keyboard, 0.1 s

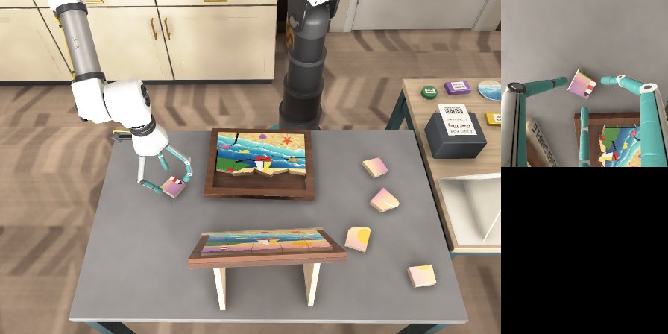R -229 870 556, 11 99 -3, 58 -4 82, 69, tips 0 -41 199, 35 21 199, -35 21 200. Base. Camera 1734, -1 83 56, 100 2 0

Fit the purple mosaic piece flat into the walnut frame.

> d1 f1 s1 q1 j1
